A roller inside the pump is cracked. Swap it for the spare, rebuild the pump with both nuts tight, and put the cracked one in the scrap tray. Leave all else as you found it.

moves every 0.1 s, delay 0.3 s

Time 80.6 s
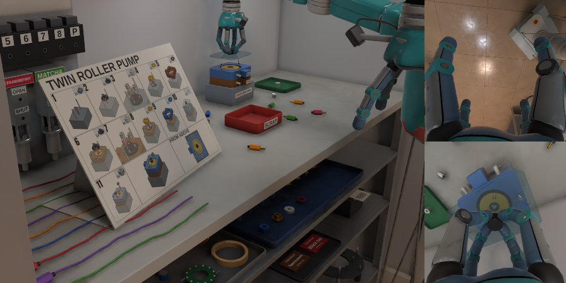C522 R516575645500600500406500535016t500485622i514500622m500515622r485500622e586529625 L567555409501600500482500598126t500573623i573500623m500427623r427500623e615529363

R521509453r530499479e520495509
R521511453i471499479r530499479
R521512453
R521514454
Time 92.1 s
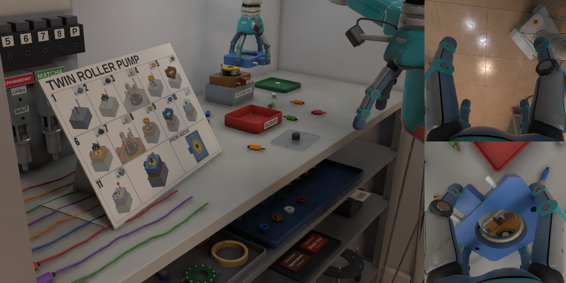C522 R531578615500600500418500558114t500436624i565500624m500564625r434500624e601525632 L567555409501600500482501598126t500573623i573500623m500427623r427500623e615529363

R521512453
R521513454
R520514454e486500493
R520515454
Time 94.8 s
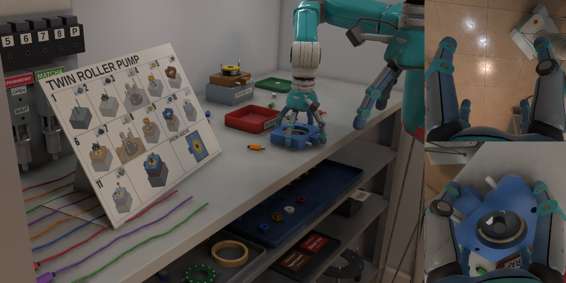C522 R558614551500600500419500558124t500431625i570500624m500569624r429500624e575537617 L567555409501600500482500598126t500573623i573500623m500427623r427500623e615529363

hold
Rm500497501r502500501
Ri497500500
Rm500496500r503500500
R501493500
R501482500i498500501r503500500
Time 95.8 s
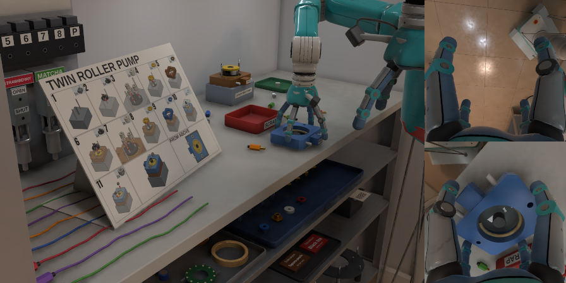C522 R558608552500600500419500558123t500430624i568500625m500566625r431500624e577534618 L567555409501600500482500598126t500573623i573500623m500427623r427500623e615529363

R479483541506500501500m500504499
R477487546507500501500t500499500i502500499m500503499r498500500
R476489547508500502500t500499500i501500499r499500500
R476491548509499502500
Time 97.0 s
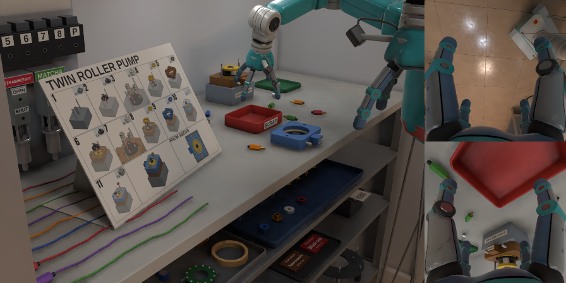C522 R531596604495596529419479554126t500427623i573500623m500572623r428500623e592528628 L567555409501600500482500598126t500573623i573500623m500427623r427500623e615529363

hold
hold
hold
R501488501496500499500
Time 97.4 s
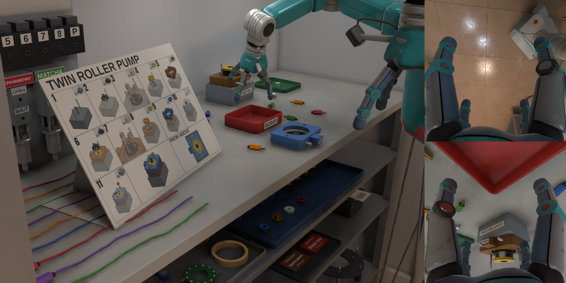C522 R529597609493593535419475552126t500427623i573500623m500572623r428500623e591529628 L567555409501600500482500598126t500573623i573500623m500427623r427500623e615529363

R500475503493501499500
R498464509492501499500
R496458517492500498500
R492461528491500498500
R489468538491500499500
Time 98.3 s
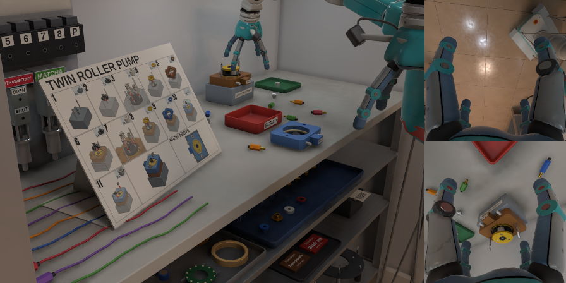C522 R524576623497599515418488556126t500427623i573500623m500572623r428500623e596525629 L567555409501600500482500598126t500573623i573500623m500427623r427500623e615529363

R491512535494500499500
R495515522496501500500
R498520511498500500500e493508497
R500525504e498506500
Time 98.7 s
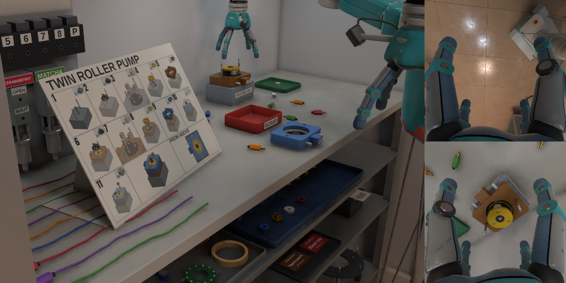C522 R518577642500600503418498558126t500427623i573500623m500572623r428500623e588530626 L567555409501600500482500598126t500573623i573500623m500427623r427500623e615529363

R501525501
R501520500
R501511500
hold
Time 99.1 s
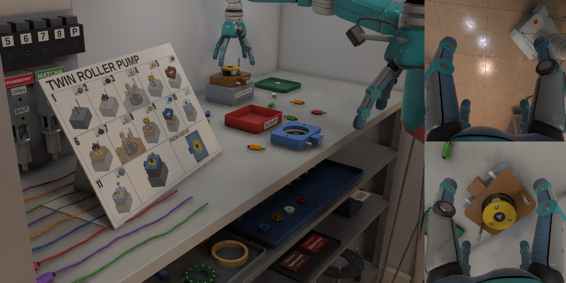C522 R517587646500600500418500558126t500427623i573500623m500572623r428500623e586533626 L567555409501600500482500598126t500573623i573500623m500427623r427500623e615529363

hold
hold
R500500500
R500504500500501500500
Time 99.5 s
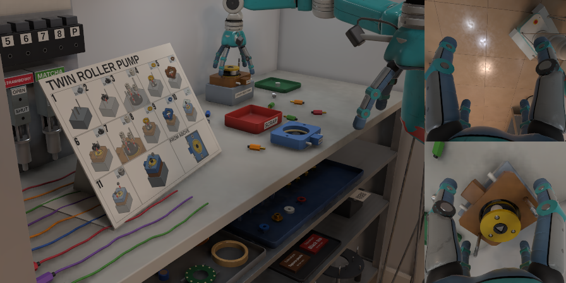C522 R517591646500600500418500558126t500427623i573500623m500572623r428500623e586534626 L567555409501600500482500598126t500573623i573500623m500427623r427500623e615529363

R501511500
R501517500
R501516500
R501511500
R501505500
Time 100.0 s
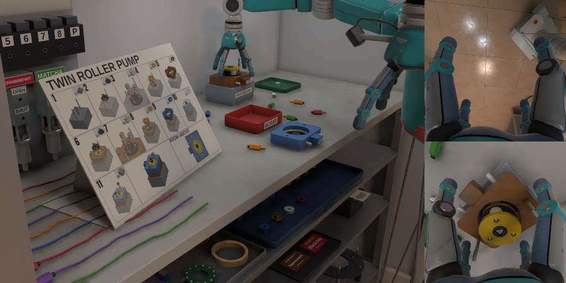C522 R517595646500600500419500559126t500427623i573500623m500572623r428500623e586536626 L567555409501600500482500598126t500573623i573500623m500427623r427500623e615529363

hold
hold
Rt500504500i496500500m500496500r504500500
Rt500512500i488500500m500488500r512500500
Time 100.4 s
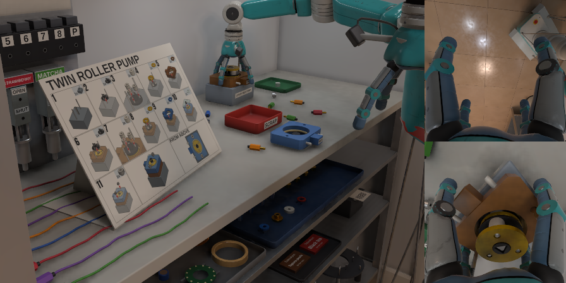C522 R517600646500600500419500559126t500427623i573500623m500572623r428500623e586537626 L567555409501600500482500598126t500573623i573500623m500427623r427500623e615529363

Ri488500500r512500500
Rt500506500i497500500m500498500r500500501
Rt500506503i486500505m500489504r514500505
Rt500516504i470500504m500472504r531500504
Rt500524503i460500501m500461501r543500501
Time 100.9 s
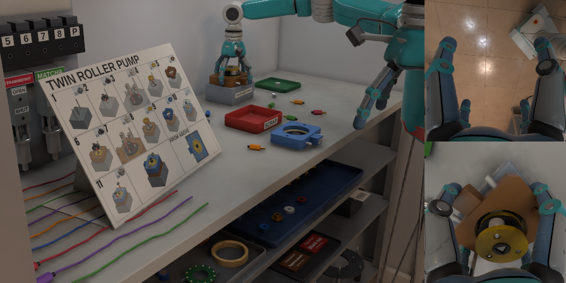C522 R517600646500600500419500559116t500435623i567500622m500565623r433500622e586537626 L567555409501600500482500598126t500573623i573500623m500427623r427500623e615529363

Ri460500501m500462501r541500501
Rm500463501
hold
Rr540500501
R501497500
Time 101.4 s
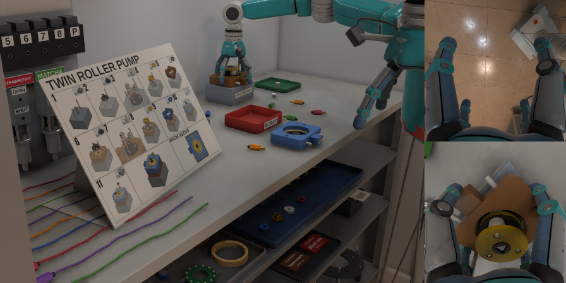C522 R517599646500600500419500559114t500436625i565500624m500564625r434500624e586537626 L567555409501600500482500598126t500573623i573500623m500427623r427500623e615529363

R501491500
R500483500
R500478500500500501500
R501478500
R501478500
R500477500
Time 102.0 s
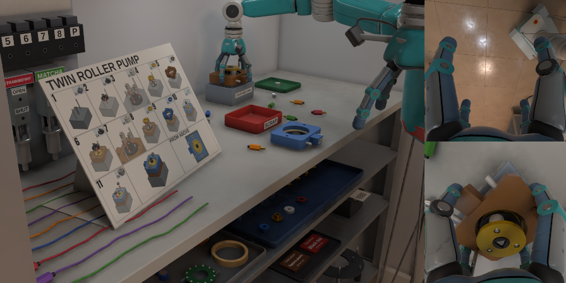C522 R517595646500600500419500559114t500436625i565500624m500564625r434500624e586535626 L567555409501600500482500598126t500573623i573500623m500427623r427500623e615529363

R500477500
R500478500
R501477499
R501476498
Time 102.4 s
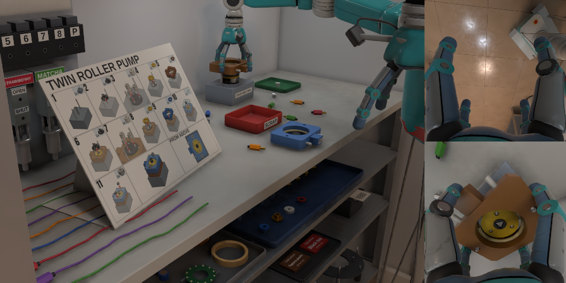C522 R517587646500600500419500558114t500436625i565500624m500564625r434500624e587533626 L567555409501600500482500598126t500573623i573500623m500427623r427500623e615529363

R504478492
R508482483
R514489470e521488510
R519496459e525489512
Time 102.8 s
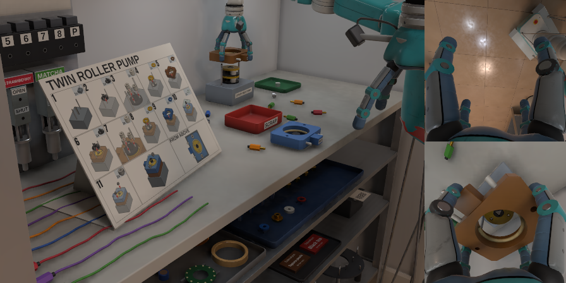C522 R517577646500600500419500559114t500436625i565500624m500564625r434500624e587530625 L567555409501600500482500598126t500573623i573500623m500427623r427500623e615529363

R522501453e523493511
R521504452e519496508
R521506452e514496505
R521507453
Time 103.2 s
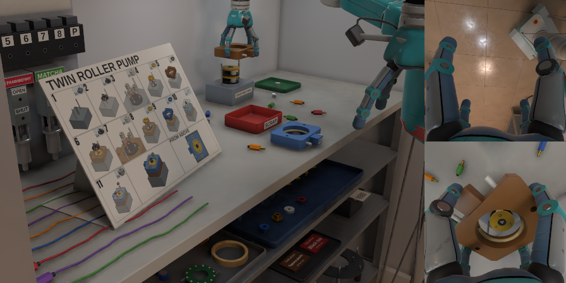C522 R524575631500600501419499558114t500436625i565500624m500564625r434500624e597525630 L567555409501600500482500598126t500573623i573500623m500427623r427500623e615529363

R521508453
R521509453
R521510454
R520511454
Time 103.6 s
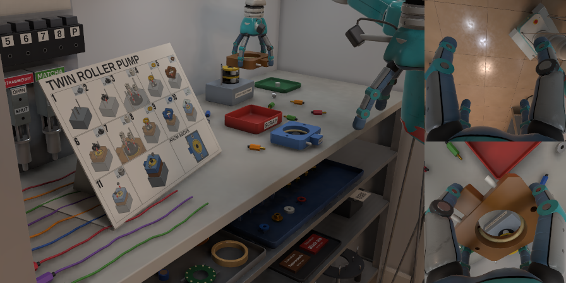C522 R533578610500600501419499559114t500436625i565500624m500564625r434500624e602524632 L567555409501600500482501598126t500573623i573500623m500427623r427500623e615529363

R520512454
R520513454
R520514454
R520515455
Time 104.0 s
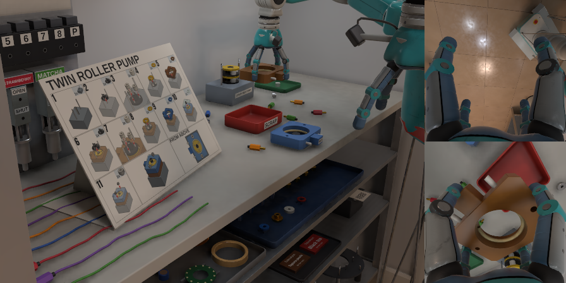C522 R541584590500600501419499559114t500436625i565500624m500564625r434500624e599525631 L567555409501600500482501598126t500573623i573500623m500427623r427500623e615529363

R520516455e476503487
R520518456e473504484
R519520458e471507482
R517522464e472511482
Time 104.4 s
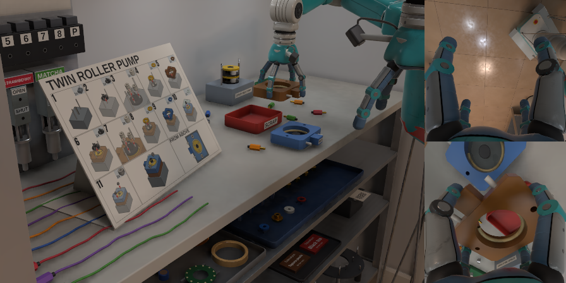C522 R550591570500600501419499559114t500436625i565500624m500564625r434500624e590526626 L567555409501600500482500598126t500573623i573500623m500427623r427500623e615529363

R511522476e479511486
R506520488
R503515496
R502509499
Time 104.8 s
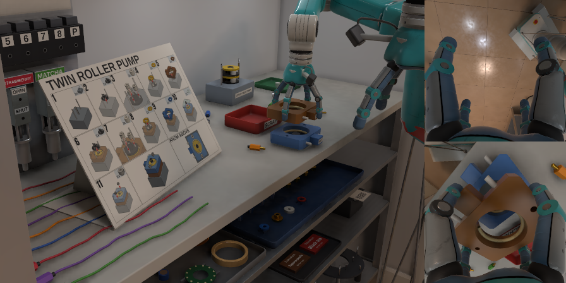C522 R557601553500600501419499559114t500436625i565500624m500564625r434500624e579531619 L567555409501600500482500598126t500573623i573500623m500427623r427500623e615529363

R501504500
hold
hold
Rt500518502i470500502m499472502r530500503
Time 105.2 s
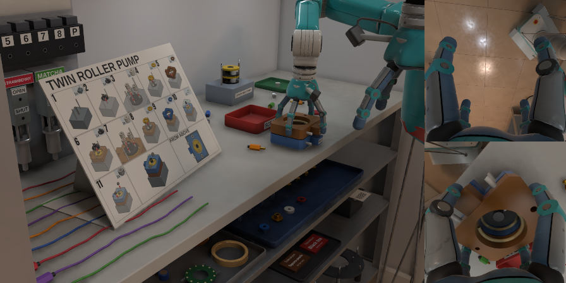C522 R558607551500600500419500559114t500436625i565500624m500564625r434500624e577533617 L567555409501600500482500598126t500573623i573500623m500427623r427500623e615529363

Rt500506501i490500502m500491502r510500502
Rt500499500i501500500m500501500r499500500
Rt500498500i502500500m500502500r498500500
Rt500497501i503500501m500503501r498500501
Rt500497501r499500501
Rt500498500
hold
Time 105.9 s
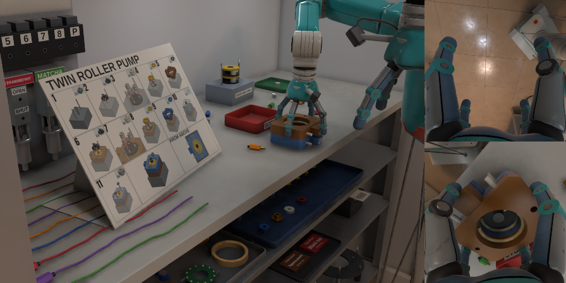C522 R558608551500600500419500559120t500433624i568500624m500566624r431500623e577533617 L567555409501600500482500598126t500573623i573500623m500427623r427500623e615529363

hold
hold
R501489500t500506499i502500499m500503498r498500499
R500478501t500509499
R498474504499499500500t500509499
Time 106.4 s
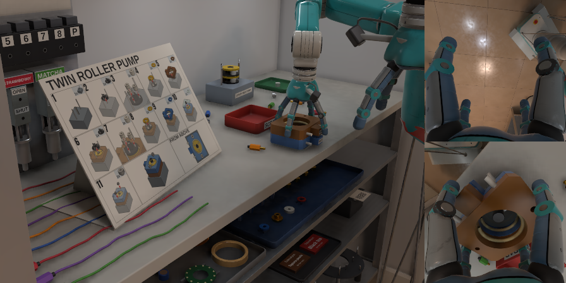C522 R558607551500600501419500559125t500430624i571500624m500569625r429500624e577533617 L567555409501600500482500598126t500573623i573500623m500427623r427500623e615529363

R496476510500497500500t500501500i496500501m500497501r505500501
R491479523500494500500t500505502i482500504m500483504r519500504
R485480535500492500500t500497500i498500500m500498500r502500500
R482481543500491500500t500506499i494500498m500494498r505500498
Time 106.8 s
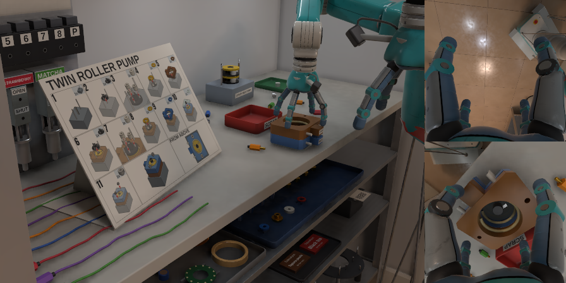C522 R557599553500600500418500558118t500440624i572500623m500571623r428500623e580529620 L567555409501600500482500598126t500573623i573500623m500427623r427500623e615529363

R480483547500489500500i496500497m500496497r504500497
R479484548500488500500t500506499i493500498m500493498r508500498
R479485548501489500500t500505499i491500499m500491499r510500499
R480486548501489500500t500505500i489500500m500489500r512500500
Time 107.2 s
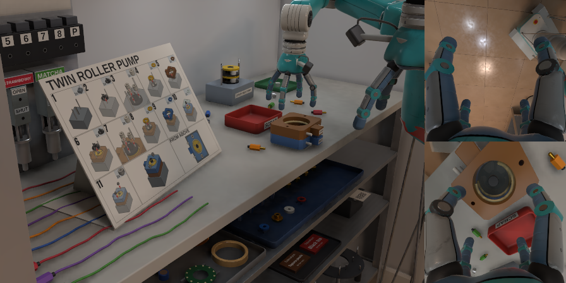C522 R550591568500600500412500547106t500442624i562500624m500562624r438500624e592526628 L567555409501600500482500598126t500573623i573500623m500427623r427500623e615529363

R480487548500488500500t500505500i488500500m500488500r513500500
R479488549500488500500t500505500i490500500m500495500r506500500
R479489549501489501500t500506500i495500500m500495500r505500500
R479490549501489501500t500503500i499500500m500498500r502500500e501498500
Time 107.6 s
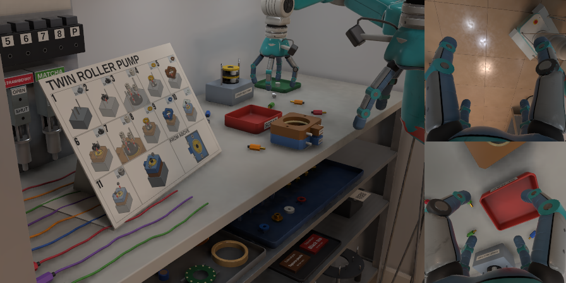C522 R541585589500600500405500531088t500449623i551500623m500551623r450500623e600525631 L567555409501600500482500598126t500573623i573500623m500427623r427500623e615529363

R479490549501488500500t500505500i485500498m500483498r517500498
R479490548500488500500t500502500i498500500m500497500r501500500
R479492548500488500500t500509499i490500499m500490499r509500499
R479492549501488500500t500501500i505500501m500505501r494500501
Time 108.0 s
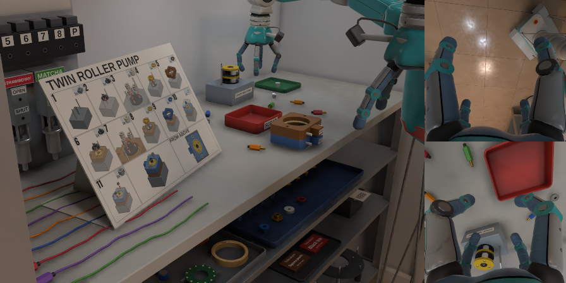C522 R532581611500600500401500515077t500455623i544500623m500545623r457500623e600525631 L567555409501600500482500598126t500573623i573500623m500427623r427500623e615529363

R479493549501488500500
R480497546501489501500
R482501542501491501500i503500500m500503500
R488506529501493500500
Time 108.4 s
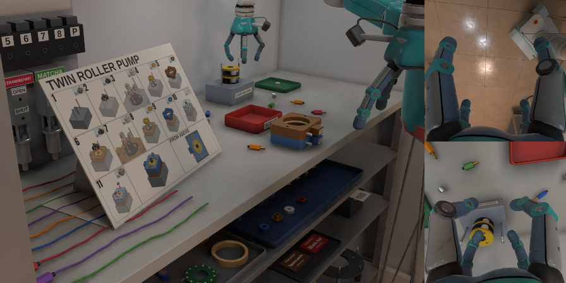C522 R522578632500600500400500497065t500460623i538500623m500538623r462500623e592528628 L567555409501600500482500598126t500573623i573500623m500427623r427500623e615529363

R494512515501496500500
R498517507
R500518503
R500511500e501502501
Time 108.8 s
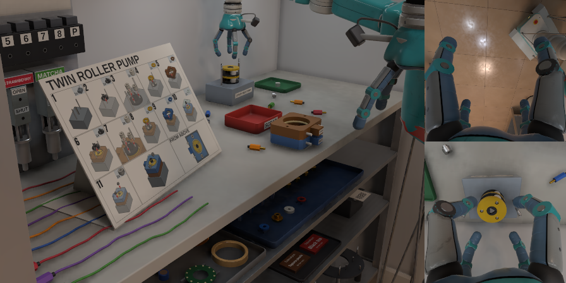C522 R515580647500600500401500485071t500458623i542500623m500542623r458500623e583533623 L567555409501600500482500598126t500573623i573500623m500427623r427500623e615529363

Re501499500
R501498500
hold
hold
